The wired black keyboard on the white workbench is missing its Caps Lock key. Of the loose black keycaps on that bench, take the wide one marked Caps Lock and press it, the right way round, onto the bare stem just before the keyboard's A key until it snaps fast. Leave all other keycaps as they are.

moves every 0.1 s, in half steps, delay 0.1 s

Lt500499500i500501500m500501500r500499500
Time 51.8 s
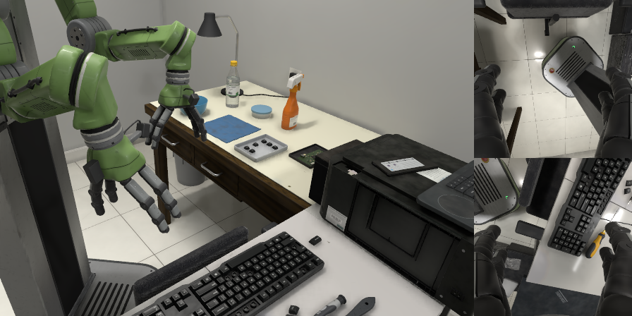C530 R458600377520598507588485455126t518426647i518574647m482574647r482426647e388560419 L464609466498599483421488441126t518574647i518426647m482426647r482574647e398554514

R500494500 L505494497t500494500i500506500m500506500r500494500
R501486498500500497500 L517488491498500499500t500488500i500512500m500512500r500488500
R504470498497500495500 L537474479497498495500t500489500i500512500m500512500r500488500
R508454496495500491500 L560460466496498492500t500491500i500511500m500511500r500489500
R511442496495500491500 L575452457495498491500t500494500i500511500m500511500r500489500
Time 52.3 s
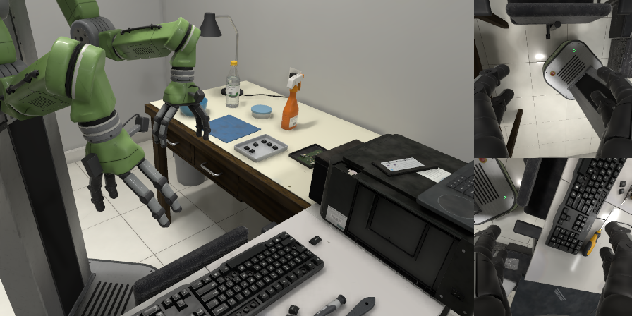C530 R459596377523597506588482456126t518426647i518574647m482574647r482426647e388560419 L469605463500598482421489440107t518562647i518439647m482439647r482561647e401554512

R511438493495500491500 L582450455493498492500t500495500i500511500m500511500r500489500
R511440493495500491500 L583454454493496492500t500495500i500511500m500511500r500489500
R511440493494500488500 L583456454495496491500t500493500i500511500m500511500r500489500
R511440496494500488500 L583458454495498491500t500492500i500511500m500511500r500489500
R508438496493500489500 L583458454493498489500t500491500i500511500m500511500r500489500
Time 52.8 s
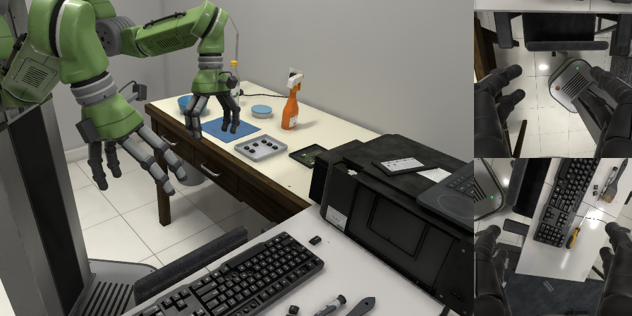C530 R463580375532595501585471457126t518426647i518574647m482574647r482426647e390558417 L491594451507597477421491439081t518552647i518455647m482455647r482545647e419551502

R508446496495500491500e514494488 L583460454493498489500t500491500i500505500m500505500r500495500e567488464
R507454498496500492500e513496490 L583464454493496489500t500491500i500504500m500504500r500496500e567486464
R505468497497500495500e511496493 L584466452493496489500t500492500e566480463
R501478498498500496500e505494497 L584466452494498488500t500498500i500509499m500509499r500491499e566476463
R500490500 L584466452494498488500t500485497i500526494m500526494r500474494
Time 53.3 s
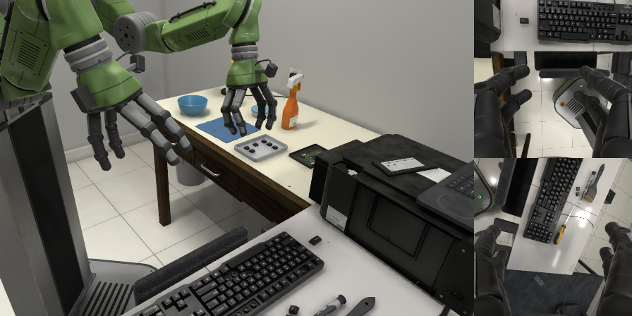C530 R465568374538592497583464458126t518426647i518574647m482574647r482426647e393556415 L514584438515595473422494437059t518539647i518463647m482463647r482537647e437546492

R496498502 L497498500500500500500t500496499i500505499m500505499r500495499
R496502502 Lt500484497i500514496m500514496r500486496
Lt500479493i500521491m500521491r500479491
Lt500474491i500530486m500530486r500470486
L498502503t500484493i500521490m500521490r500479490
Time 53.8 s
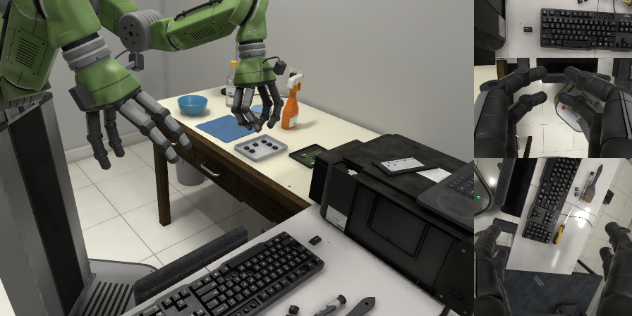C530 R465568374539592497583463458126t518426647i518574647m482574647r482426647e392556416 L516583437516595472422495437009t518516641i518490639m482490639r482510639e441544490

Lt500521507i500472510m500474509r500526509
Lt500519507i500473511m500476509r500524509
Lt500522506i500470509m500473508r500527508
Lt500510501i500484502m500485502r500515502
hold
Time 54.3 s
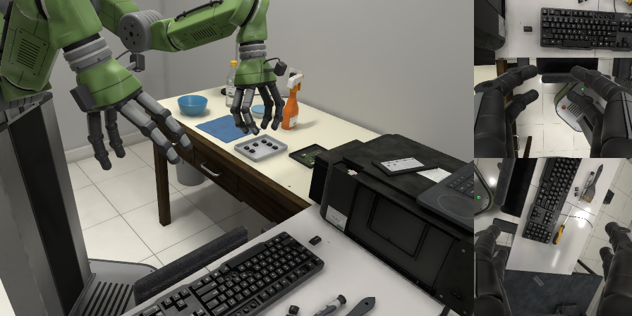C530 R465568374539592497583463458126t518426647i518574647m482574647r482426647e393556415 L516583437516595472422495437049t518533647i518468647m482468647r482532647e441544490

hold
Lt500502500
hold
Lt500501500
hold
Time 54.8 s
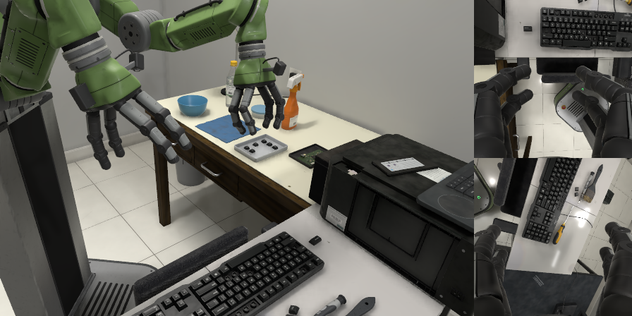C530 R465568374539592497583463458126t518426647i518574647m482574647r482426647e393556415 L516583437516595472422495437055t518536647i518465647m482464647r482536647e441544490

hold
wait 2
R501500498 L500498500
R519502489500500497500 L509496495498500499500
R540506478498500496500 L526494487498500496500
R551510474497500495500 L554490471497498495500
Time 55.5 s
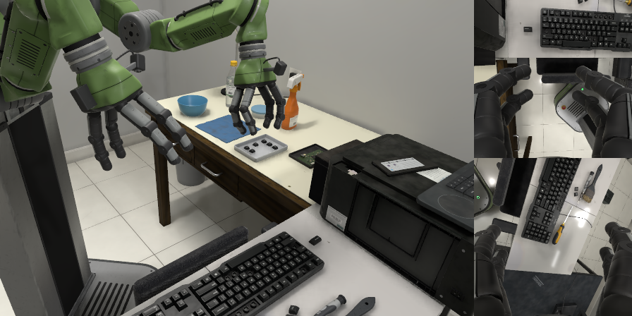C530 R466568373540592497583463458126t518426647i518574647m482574647r482426647e394556414 L517583437516595472422495437056t518536646i518465647m482464647r482536647e441544490

R551510471497500495500 L578484457495496491500
R537506479497500495500 L589480453493496489500
R523502487 L589480453493496489500
R507500498 L589478453493496489500
L586478456493498487500
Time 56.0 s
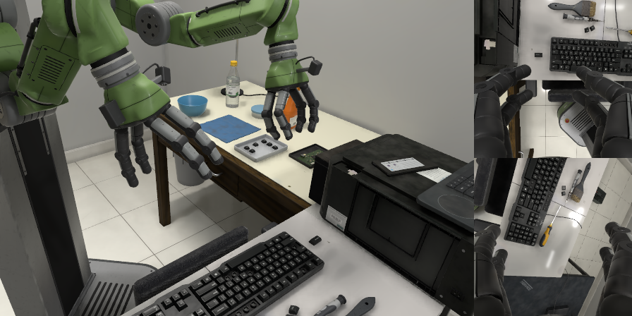C530 R478571367543590495582459459126t518426647i518574647m482574647r482426647e401559408 L536580426522592469424497436056t518536646i518465647m482464647r482536647e455537482

L573480463494498488500
L559484471495498491500
L539488480495498493500
L524492489497498495500
hold
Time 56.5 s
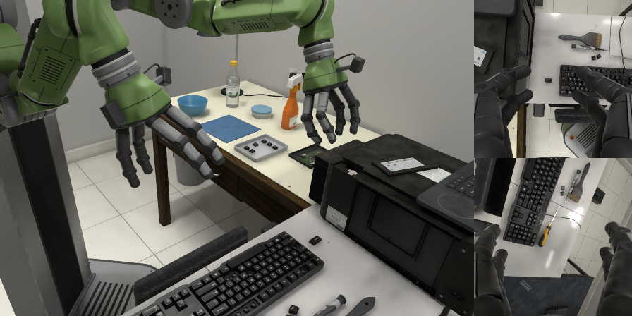C530 R478570367543590494581459459126t518426647i518574647m482574647r482426647e401560408 L554576417529589466424499435056t518536646i518465647m482464647r482536647e468525475

hold
hold
hold
R499498502
L499498502
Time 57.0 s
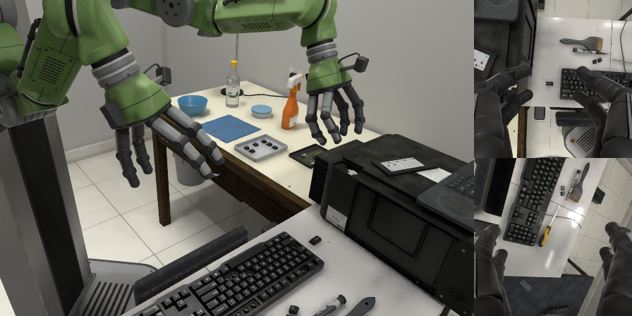C530 R478570367543590494581459459126t518426647i518574647m482574647r482426647e402560408 L556576416530589465425500434056t518536646i518465647m482464647r482536647e469525475

hold
R498498503
hold
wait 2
R498500503 L498500503
R498506503e500508500 L498508503e503512500
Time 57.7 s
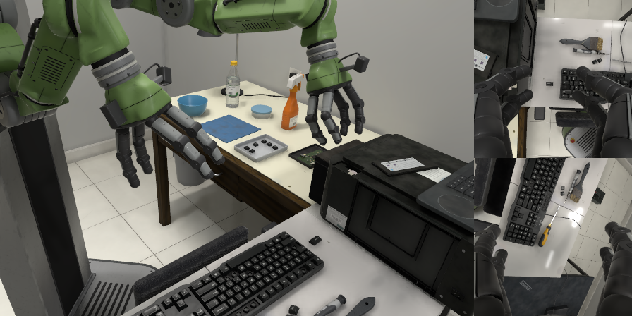C530 R478570367543590494581459459126t518426647i518574647m482574647r482426647e402560408 L556576416530589465425500434056t518536646i518465647m482464647r482536647e469525475

R499518502e500520500 L498518503e503524500
R499530502e501532498 L499530502e501534498
R499538502e501540498 L499538502e501538498
R498546503e500548500 L498548503e500544500
R498554503e499552502 L498554503e500548500
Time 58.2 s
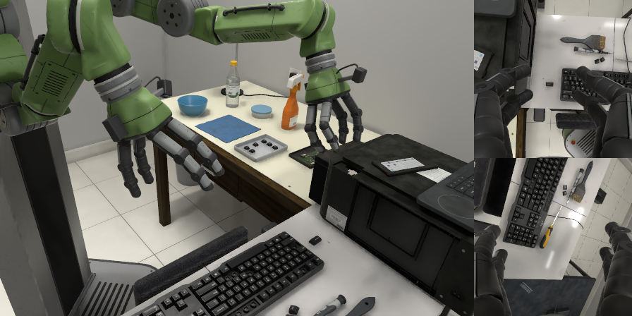C530 R478577367543590494581459459126t518426647i518574647m482574647r482426647e401565408 L556582416530589465425500434056t518536646i518465647m482464647r482536647e469531475

R498552503e499552502 L498552503e500548500
R499550502e500550500 L499548502e500548500
R499544502e501546498 L498544503e501546498
R499544502e501546498 L498544503e501544498
R498542503e500546500 L496544502e500542500
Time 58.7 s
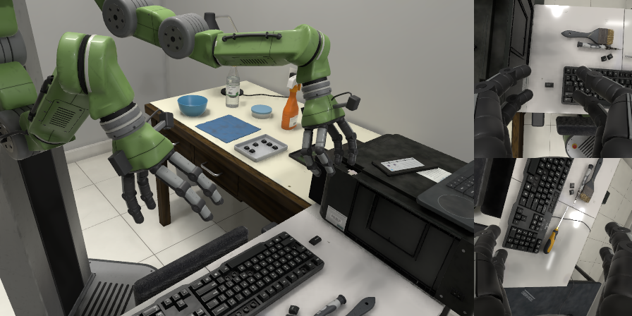C530 R478591367543590494581459459126t518426647i518574647m482574647r482426647e401581409 L556597416530589465425500434056t518536646i518465647m482464647r482536647e469546475

R498542503e501544498 L496542502e501542498
R498542503e501544498 L499540502e501542498
R499544502e501546498 L499542502e503544500
R499544502e501546498 L498544503e503544500
R499542502e501544498 L498542503e500544500
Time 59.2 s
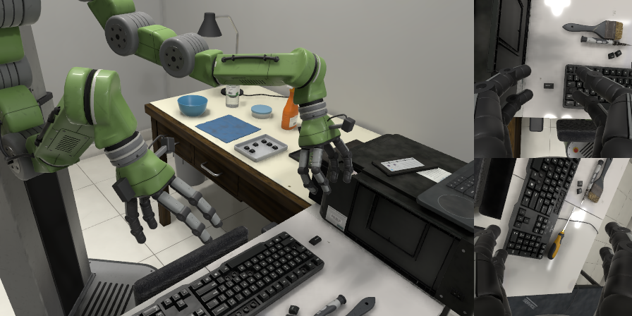C530 R478603367543590494581459459126t518426647i518574647m482574647r482426647e401592409 L556609416530589465425500434056t518536646i518465647m482464647r482536647e469558475

R496540502e501544498 L498542503e500542500
R496540502e501544498 L499540502e501542498
R499540502e501544498 L499542502e501542498
R499542502e501544498 L499540502e501542498
R499542502e501544498 L498542503e500542500
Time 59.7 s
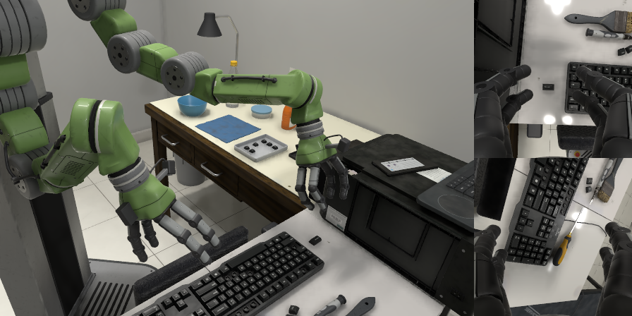C530 R478614367543590494581459459126t518426647i518574647m482574647r482426647e401604409 L556620416530589465425500434056t518536646i518465647m482464647r482536647e469569475

R499540502e501544498 L498540503e500542500
R499536502e501542498 L498538503e500540500
R498532503e502538497 L498532503e501538498
R498522503e504530498 L499520502e501530498
R499512502e504520495 L499510502
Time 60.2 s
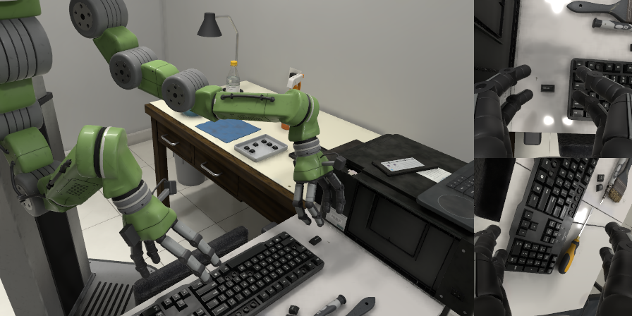C530 R478624367543590494581459459126t518426647i518574647m482574647r482426647e401612408 L556629416530589465425500434056t518536646i518465647m482464647r482536647e469578475

Re502508497
hold
hold
hold
Li500501500m500501500r500499500
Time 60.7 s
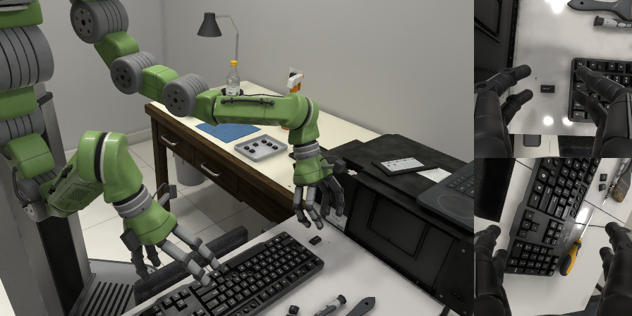C530 R478625367543590494581459459126t518426647i518574647m482574647r482426647e402615408 L556631416530589465425500434056t518536646i518465647m482464647r482536647e469581475

L500510503t500495500i500505500m500505500r500495500
L503524505
L504540508500502500500t500495500i500505500m500505500r500495500
L505548509t500497499i500505499m500505499r500495499
L505550507t500486496i500520494m500521494r500479494
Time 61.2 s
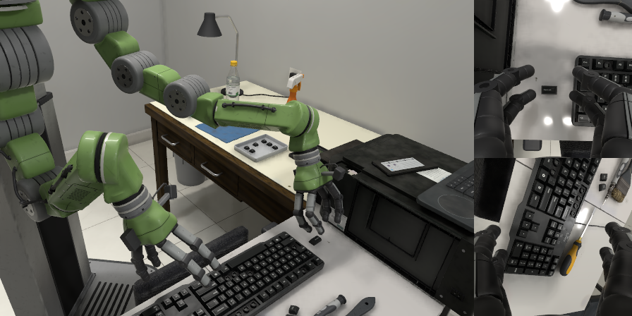C530 R478625367543590494581459459126t518426647i518574647m482574647r482426647e402615408 L557638417530589465424500435044t518531646i518470647m482470647r482530647e470582475

R498498503 L503548505500502497500t500497500i500504499m500505499r500495499
L500540503t500502501i500496501m500496501r500504501
L498532503
L496518502t500503501
L496510502
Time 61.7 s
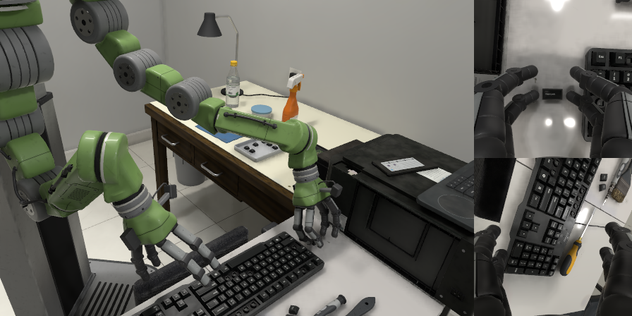C530 R478625367543590494581459459126t518426647i518574647m482574647r482426647e402615408 L558648417530589465424501436040t518529646i518472646m482472646r482528646e471583475

L499504502
hold
hold
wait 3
L495500503
hold
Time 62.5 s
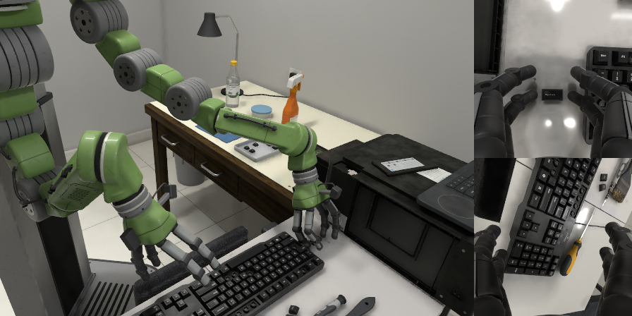C530 R478625367543590494581459459126t518426647i518574647m482574647r482426647e402615408 L558649418530589465424501436042t518529647i518471646m482471646r482529646e471583475

Lr500500501
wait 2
L500500503t500495500i500505500m500505500r500495500
Li500510500m500510500
Lt500495500i500506500m500505500r500494500
Lt500495500i500504500m500505500r500495500
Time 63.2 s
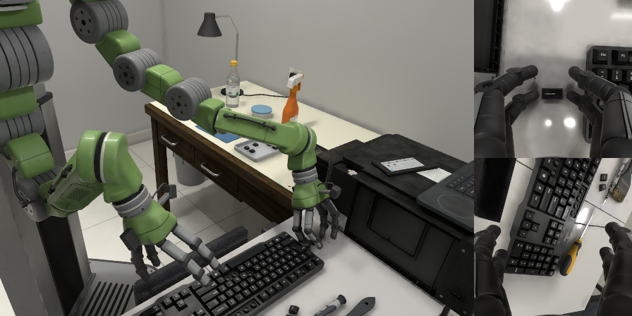C530 R478625367543590494581459459126t518426647i518574647m482574647r482426647e402615408 L558649418530589465424500436034t518525647i518475646m482475646r482526647e471583475

L499500502500500500500t500495500i500503500m500503500r500495500
Lt500499500i500502500m500502500r500498500
Lt500496498i500508498m500507498r500492498
Lt500493497i500512496m500512496r500487496
Lt500492497i500512496m500513495r500486495
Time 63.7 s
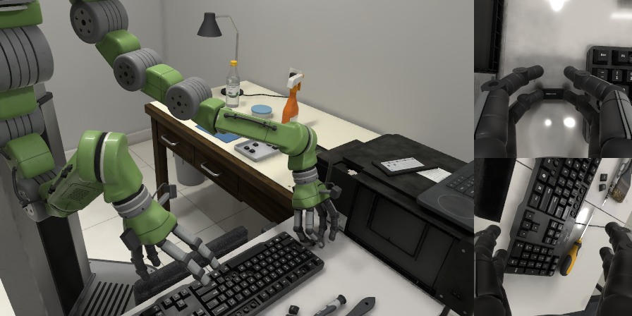C530 R478625367543590494581459459126t518426647i518574647m482574647r482426647e402615408 L558649418530589465424500436023t518520646i518481646m482480646r482522647e471583475

Lr500487496
Li500503499m500512496
Lt500506503i500489504m500499501r500498501
L499496502
L499488502
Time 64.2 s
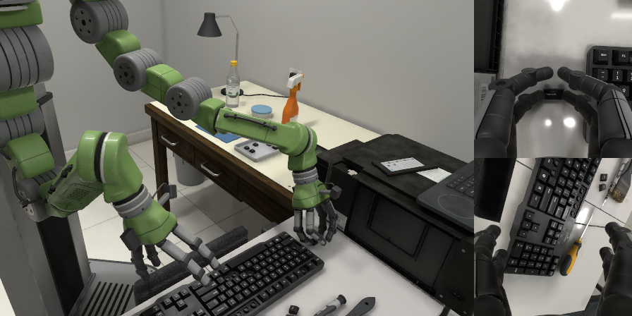C530 R478625367543590494581459459126t518426647i518574647m482574647r482426647e402615408 L558649418530589465424500436012t518516645i518488644m482480646r482521647e471583475

L494476501r500497500
L485454493m500502500
L473442486499500502500r500496499
L457448476493502509500m500503500
L447466470486504517500
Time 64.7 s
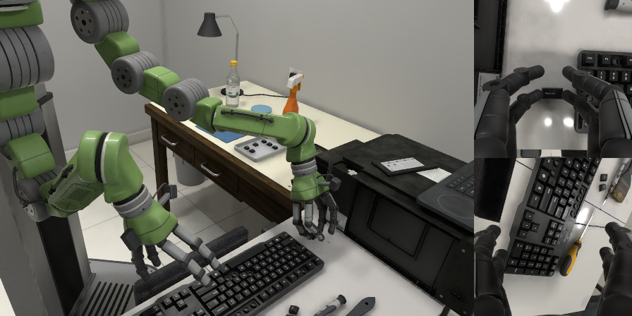C530 R478625367543590494581459459126t518426647i518574647m482574647r482426647e402615408 L555641416530589465424500435022t518519646i518481646m482479647r482520647e468584475

L450490473485504519500m500504499
L461506479488504516500
L474514487490502513500m500505498
L487512494494502508500r500496498
hold
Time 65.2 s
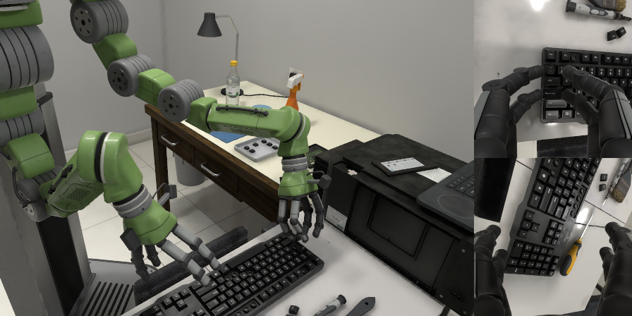C530 R478625367543590494581459459126t518426647i518574647m482574647r482426647e402615408 L544639409518587455423483438022t518519646i518481646m482479647r482520647e466585476

L498502503499500502500
Lm500505498
L499498502r500495498
hold
Lm500505499
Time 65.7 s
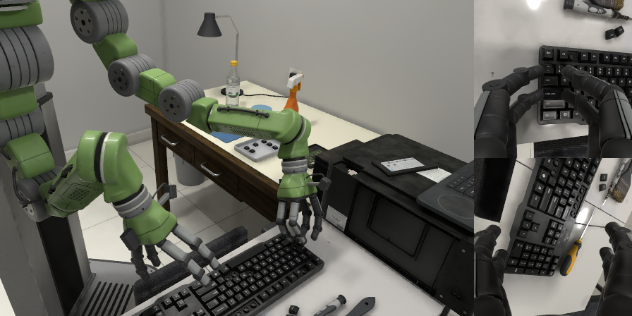C530 R478625367543590494581459459126t518426647i518574647m482574647r482426647e402615408 L544640409516587454423481439022t518519646i518481646m482480647r482520647e466585476

L498502503m500506499
L496510502r500494499
L497516500
L497514500
L497508500
